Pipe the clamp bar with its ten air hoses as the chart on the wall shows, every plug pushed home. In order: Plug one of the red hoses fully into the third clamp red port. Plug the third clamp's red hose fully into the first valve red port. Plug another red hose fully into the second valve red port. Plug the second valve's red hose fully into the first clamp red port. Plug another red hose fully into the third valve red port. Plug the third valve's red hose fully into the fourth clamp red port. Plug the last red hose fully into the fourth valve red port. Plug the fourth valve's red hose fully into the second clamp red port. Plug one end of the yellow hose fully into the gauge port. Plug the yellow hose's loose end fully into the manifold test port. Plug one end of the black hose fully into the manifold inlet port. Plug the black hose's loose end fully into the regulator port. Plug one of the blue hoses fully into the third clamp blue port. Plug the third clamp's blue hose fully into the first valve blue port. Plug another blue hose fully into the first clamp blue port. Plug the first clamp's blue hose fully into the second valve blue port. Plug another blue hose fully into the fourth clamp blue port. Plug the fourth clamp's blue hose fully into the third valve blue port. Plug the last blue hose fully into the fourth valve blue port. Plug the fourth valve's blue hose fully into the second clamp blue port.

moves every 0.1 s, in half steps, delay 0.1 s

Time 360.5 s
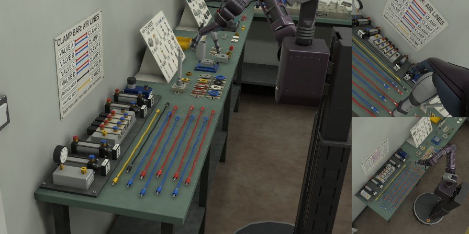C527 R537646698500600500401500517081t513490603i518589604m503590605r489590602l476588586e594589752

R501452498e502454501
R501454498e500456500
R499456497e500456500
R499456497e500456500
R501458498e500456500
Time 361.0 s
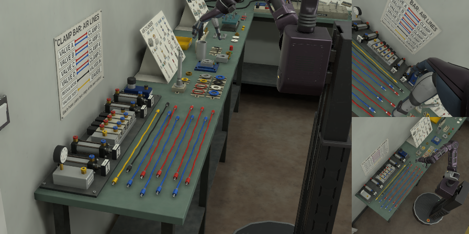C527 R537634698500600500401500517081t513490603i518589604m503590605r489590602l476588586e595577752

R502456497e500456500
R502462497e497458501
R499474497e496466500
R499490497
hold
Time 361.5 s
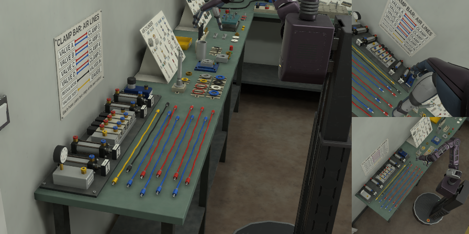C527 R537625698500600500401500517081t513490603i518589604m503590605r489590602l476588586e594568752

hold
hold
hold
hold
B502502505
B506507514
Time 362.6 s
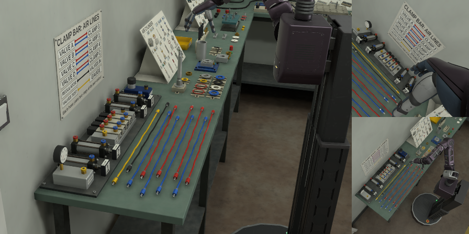C527 R525625677500600500400500503081t513490603i518589604m503590605r489590602l476588586e570568735

B528535572
B529537576
B530538579
B529538579
R504498500 B529538578
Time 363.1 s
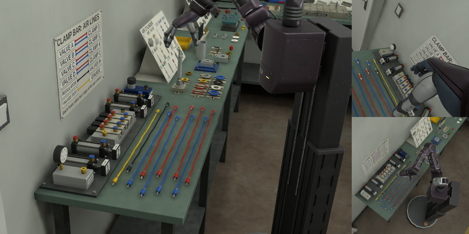C527 R508625628500600500403500476081t513490603i518589604m503590605r489590602l476588586e536568696

B528535573
B526532567
B523529559
B520525551
B516518540
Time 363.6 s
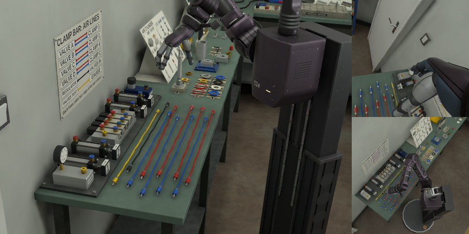C527 R506625582500600500412500453081t513490603i518589604m503590605r489590602l476588586e517568658

B511513529
B506507516
hold
hold
hold
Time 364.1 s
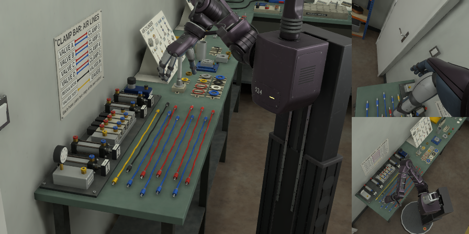C527 R508625569500600500416500446081t513490603i518589604m503590605r489590602l476588586e514568648

hold
hold
hold
hold
hold
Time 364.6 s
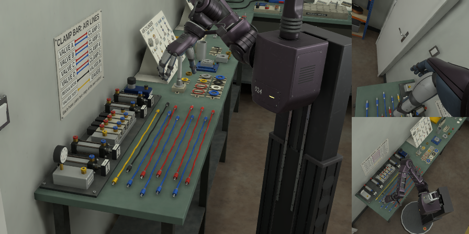C527 R508625570500600500416500446081t513490603i518589604m503590605r489590602l476588586e514568648

hold
Ri499500500m500490501r500495501l500499500
Ri497500500m500463490r500472498l501485506
Ri496500500m501450470r501448478l504459500
Ri496500500m502462462r502453460l506447479
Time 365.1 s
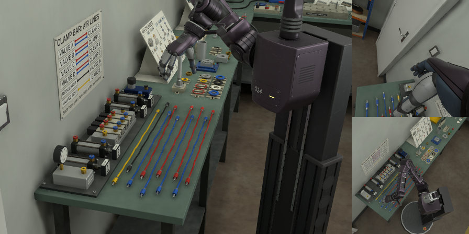C527 R508625570500600500416500446075t513490603i516589604m503565602r490572603l477579590e514568648

Rm502482470r501474458l504462462
Rm501496486r501493474l501485465
Rm500498494r500499493l501499484
Rm500500496r500500498
R501496491498498499500t500510501i500489501r500500498l501501497
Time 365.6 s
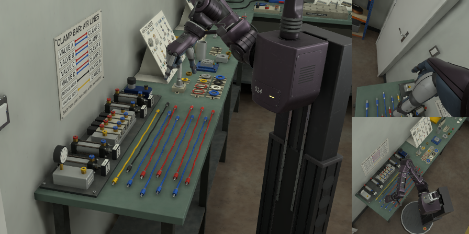C527 R508625570500600500416500446060t513489603i513588604m505536565r491533558l482532553e514568648

R497490477494494499500t500512501i500488501
R493488454485486498500t500514501i500487501r500500498
R488494423474476496500t500512500i500490500
R485502400466468494500t500512500i500489500
R484508393460464493500t500512500i500490500
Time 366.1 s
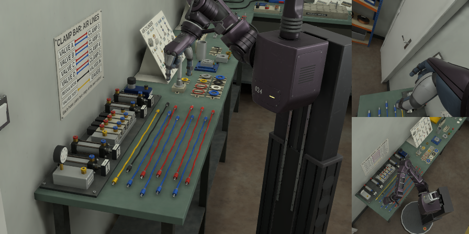C527 R506623558503599488423495437035t513506605i513571606m505537563r491534556l482533550e509573644

R487514397457462493500t500511500i500489500e455552471
R490518403456462495500t500509500i500494500
R495524411454462496500t500508500i500493500
R499532420454464496500t500502499i500493498
R500542433454464496500t501515496i502480494m500500498r500500498l500500499
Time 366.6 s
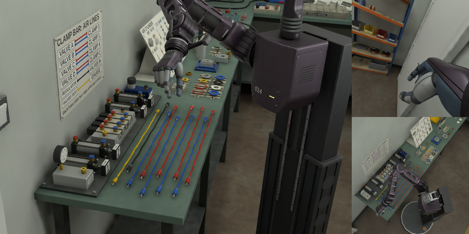C527 R503627533518588457446472421014t513521605i513558606m505537563r491534556l482533550e497589636

R506550447454466496500t500503499i500495499m500500499r500500499l500499500
R511560462455468497500t501515496i502488496m500500498r500500498l500500499
R516568477457470498500t499498501i499505502m500500501r500500501l500500501
R520576493459474499500t499495502i499508502
R527584509461478500500
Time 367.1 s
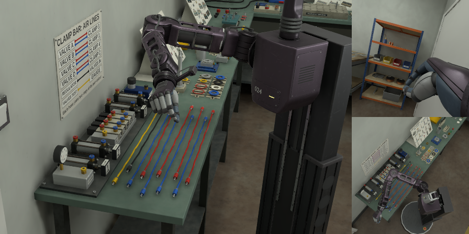C527 R505641521535567435467444424000t513531602i514546603m505537561r491534555l482533550e488624634

R534592525462482501500
R538598539465486500500
R545602550468490502500
R549598559472494504500
R551598567477500507500
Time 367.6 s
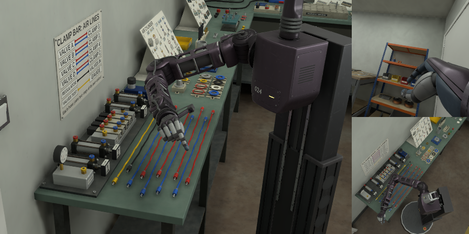C527 R514664530544547423477423440010t512524605i513554605m505537562r491534556l482533550e499662644

R551592575482506510500
R546586579488514512500
R540578582495520513500
R528572582502528515500
R515560581509534517500
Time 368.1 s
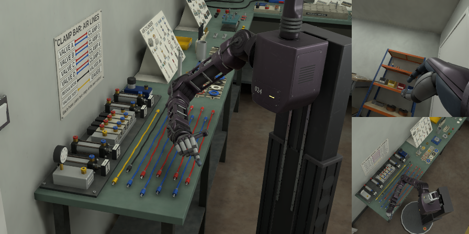C527 R524685549530542414480415452010t512524605i513554605m505537562r491534556l482533550e521680665

R500552579514538515500
R485542577519540516500
R471536576523544516500
R461530577524546514500
R453526579525546513500
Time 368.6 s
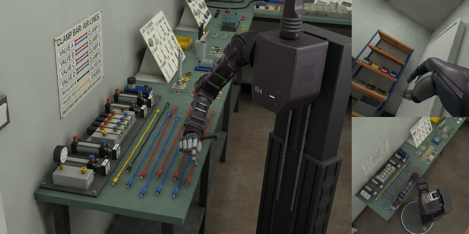C527 R520697570493556417474419447010t512524605i513554605m505537562r491534556l482533550e547683682

R449522581526546511500
R446518587529548510500
R446516591528548507500
R448516595529548506500
R451514599528548503500
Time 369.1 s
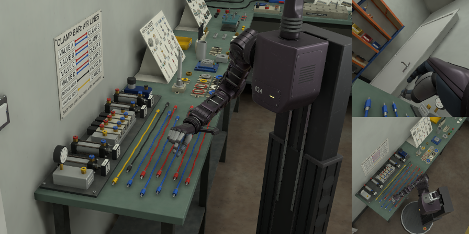C527 R505702593459571442459429442010t512524605i513554605m505537562r491534556l482533550e570682687

R455514603530548501500
R460512606528546500500
R465512610528546500500
R473510612527546497500
R481510614526546495500
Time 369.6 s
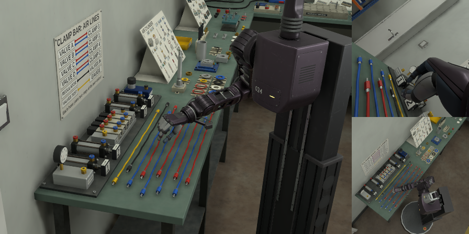C527 R495706622443580481438443446010t512524605i513554605m505537562r491534556l482533550e587680685

R487508616526546495500
R496508616525546494500
R502508618524546491500e536498482
R511508618525546489500e531496486
R519506616523546488500e529496487
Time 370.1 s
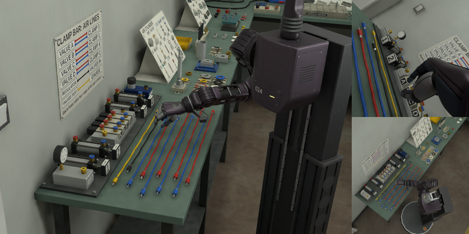C527 R494708654448583521417458463010t512524605i513554605m505537562r491534556l482533550e597678682

R529506615522546487500e530494485
R538506613520546486500e530494485
R547506609518546485500e527494486
R555506607516544484500
R562506602517544482500
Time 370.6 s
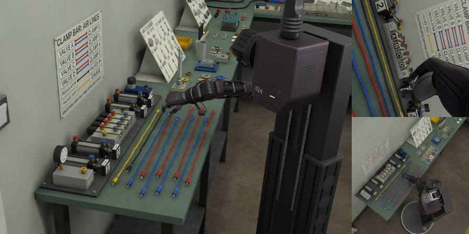C527 R504709685472581552404473491010t512524605i513554605m505537562r491534556l482533550e604675680

R570504597516546481500
R576504592513546482500
R584506585511546481500e523486493
R592506580511544478500e524484495
R599506573509544477500e523484493
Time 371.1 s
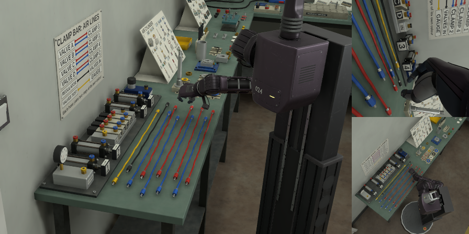C527 R524709711507574566404488524010t512524605i513554605m505537562r491534556l482533550e611671678

R598506563505544480500e522488490
R593508551504540481500e520500477
R579510535502532485500e515512467
R556512519500524488500e507514472
R533508508500514493500
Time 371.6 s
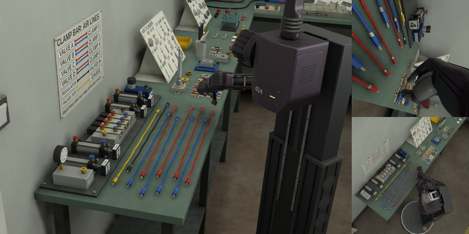C527 R548710725540568562415501553010t512524605i513554605m505537562r491534556l482533550e616671673

hold
hold
hold
hold
R499500497
R499510495500498500500
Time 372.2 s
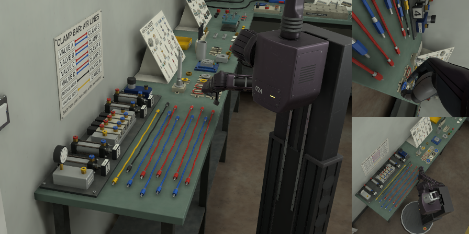C527 R551711726543567560418503557010t512524605i513554605m505537562r491534556l482533550e616671672

R498530492500492500500e504492505
R497548486500488500500e506490506
R497556486500486500500e505494503
R498546487500486500500e503496502
R500524493e502496504
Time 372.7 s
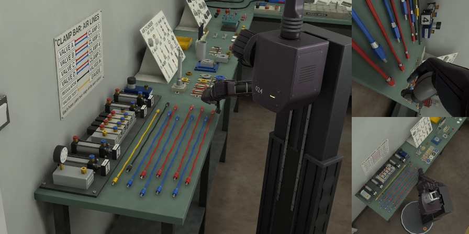C527 R550721724538567564413503549010t512524605i513554605m505537562r491534556l482533550e617670672

R500506496e501496503
Re499498502
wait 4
R498498496
hold
R499498497
hold
hold
R499512497t500499500i499501500
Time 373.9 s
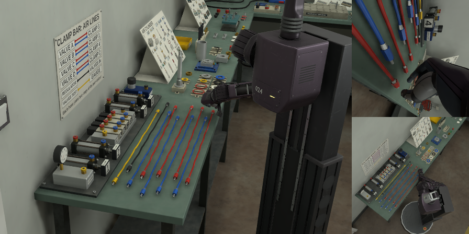C527 R550722723537567564412503547010t512524605i513554605m505537562r491534556l482533550e617669673

R499524497e493504503
R500528496i500501500e492506505
R501524498e495506501
R499518497e495508497
R499512497e495506497
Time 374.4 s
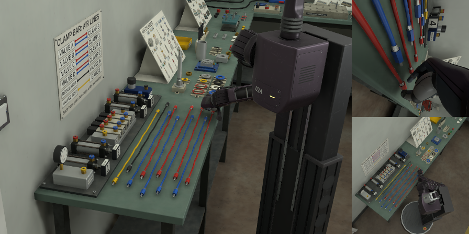C527 R550728723537567564412503547011t512523605i513555605m505537562r491534556l482533550e615671673

Re497504498
hold
R501500498
hold
Ri500501501
Rt500506500i500497501
R501502498i500496500
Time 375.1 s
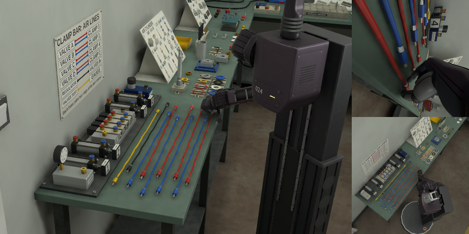C527 R550729723537567564412503547010t512524605i513555606m505537562r491534556l482533550e615671672

Ri500494500
Rt500505500i501493500
Rt501502499i501497499
Rt502517494i503482493m500500499r500500499l500500499
R503500499t504530485i506469483m500500497r500500497l501500498
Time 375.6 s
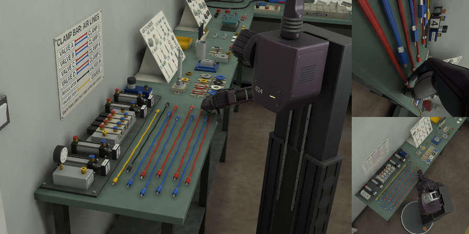C527 R550729723537567565412503547004t513529604i513553606m505537562r491534555l482533550e615671672

R501494498t506538477i509462475
R499484497m500500497l501500498
R499472497t504530483i506469482m500500497r500500498l501500498
R499472497t502522490i505476489r500500498
Rt500516494i503482493m500500497r500500498l500500498
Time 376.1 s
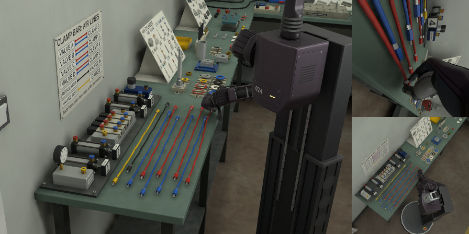C527 R550725723537567564412503547000t514531604i513551605m506537558r492534552l483533547e617669673

Rr500500498l500500498
Rt500517493m500500498r500500498
Rm500500498r500500498l500500498
hold
Rm500500498r500501498l500501498
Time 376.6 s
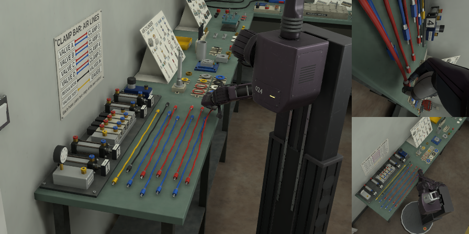C527 R550724723537567564412503547001t514530604i513551605m506537554r492534549l482533544e617669673

Rl501499501
hold
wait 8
R488482493497500505500
R472466488494500510500
R445454479489498519500
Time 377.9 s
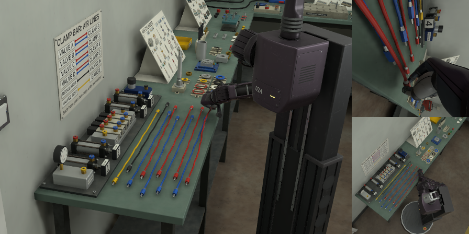C527 R548721722535570563412501547001t514530604i513551605m506537553r492534548l483532545e616669674

R422450470483494529500e479498527
R407448465480494534500e472502532
R403446463476494537500
R403446463474494536500
R403444463474496536500
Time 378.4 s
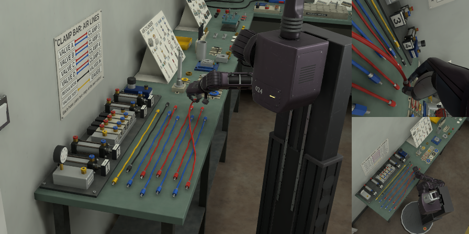C527 R525709714510587549412484545001t513530604i513551605m506537553r492534548l483532545e609670681

R404442466475498534500
R405440469473498533500
R403440475472500532500
R405440483472504532500e425516528
R404442494470508531500
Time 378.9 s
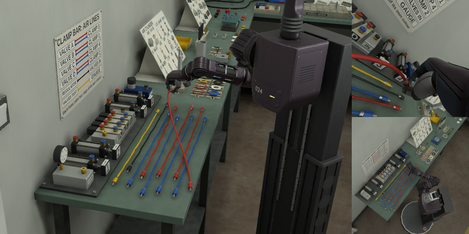C527 R500695707483595527418471550001t513530604i513551605m506537553r492534548l483532545e592675687

R403444503468510527500
R404452513465512523500
R406462521465514519500
R405474527464516518500
R409488532463516515500
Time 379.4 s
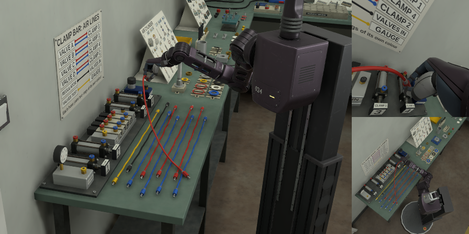C527 R474684710466594501431475568001t513530604i513551605m506537553r492534548l483532545e567677692

R413504532462516513500
R417518530462514510500
R426532526462512510500
R434542526462510513500e445494491
R442550524465510516500
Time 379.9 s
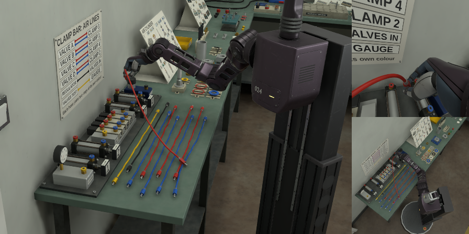C527 R454689717456586473441494580001t512530604i513551605m506537553r492534548l483532545e549676691

R448552525467512520500
R455550520474512517500
R461546514482510515500
R470538508489506510500
R476530502494504506500
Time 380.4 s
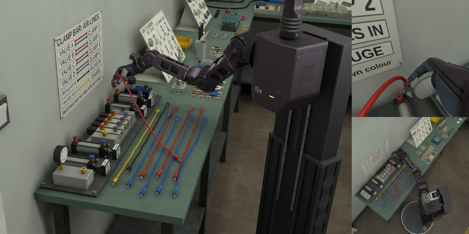C527 R442700722442571460447505585001t511530604i513551605m506537553r492534548l483532545e538676687

R488516497
hold
hold
hold
R501500498
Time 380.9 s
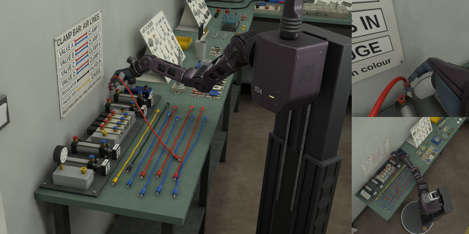C527 R440702722441570460448505585001t511530604i513551605m506537553r492534548l483532545e537675686

hold
hold
hold
hold
hold
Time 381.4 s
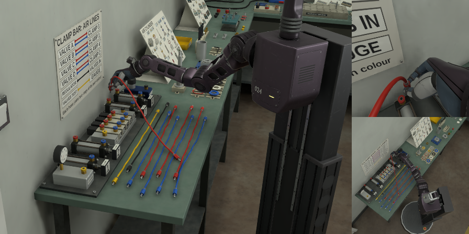C527 R440702722441570460448505585001t511530604i513551605m506537553r492534548l483532545e537675686

hold
hold
hold
hold
hold
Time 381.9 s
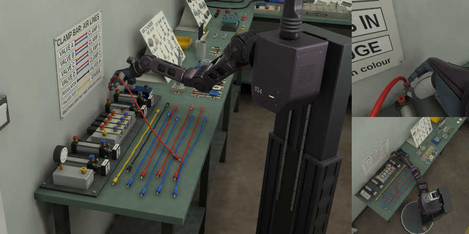C527 R440702722441570460448505585001t511530604i513551605m506537553r492534548l483532545e537675686

hold
R497502489494500494500
R494506483488500486500
R492510479482500483500
R492510479482500483500
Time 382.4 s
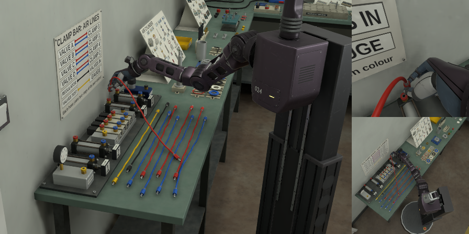C527 R439703720447571455449515585001t510530604i513551605m506537553r492534548l483532545e534673686

R494508483489500487500
R495508488493500491500
R500506493
R500508496
R502510497
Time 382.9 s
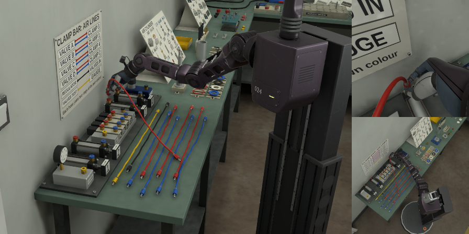C527 R438706717451572450450524583001t510530604i513551605m506537553r492534548l483532545e530671686

R501510498
R501506498
hold
hold
hold
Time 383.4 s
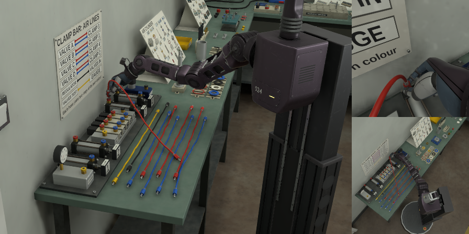C527 R438707717451572450450524583001t511530604i513551605m506537553r492534548l483532545e530672685

hold
R502506497
R502512497
hold
hold
hold
